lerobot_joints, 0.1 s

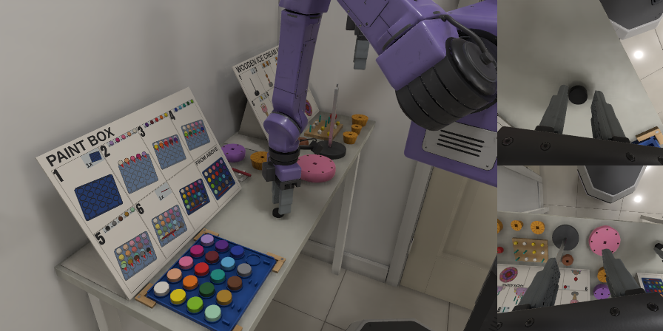R joints 137 43 63 122 -29 -96 67, 384 -127 1089, 0 0 -100, -50 87 0, 60. L joints 133 -7 5 126 14 -7 58, 366 204 814, 0 0 -100, -87 50 0, 34. Torso joints 765. Base. Camera -70 778 1335, 60 -63 -50, -73 -69 0
{"right_j1.pos": 137.2, "right_j2.pos": 43.4, "right_j3.pos": 62.7, "right_j4.pos": 122.3, "right_j5.pos": -28.9, "right_j6.pos": -95.8, "right_j7.pos": 66.9, "right_grip.pos": 64, "left_j1.pos": 132.5, "left_j2.pos": -7.4, "left_j3.pos": 5.0, "left_j4.pos": 126.2, "left_j5.pos": 14.4, "left_j6.pos": -6.9, "left_j7.pos": 57.9, "left_grip.pos": 36, "t1.pos": 764.8, "forward.pos": 0.0, "left.pos": 0.0, "turn_left.pos": 0.0}

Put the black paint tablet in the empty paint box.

{"right_j1.pos": 137.2, "right_j2.pos": 43.3, "right_j3.pos": 62.7, "right_j4.pos": 122.2, "right_j5.pos": -28.9, "right_j6.pos": -95.8, "right_j7.pos": 66.9, "right_grip.pos": 64, "left_j1.pos": 131.6, "left_j2.pos": -7.5, "left_j3.pos": 5.0, "left_j4.pos": 125.6, "left_j5.pos": 14.3, "left_j6.pos": -6.4, "left_j7.pos": 57.8, "left_grip.pos": 36, "t1.pos": 764.7, "forward.pos": 0.0, "left.pos": -0.1, "turn_left.pos": 0.0}
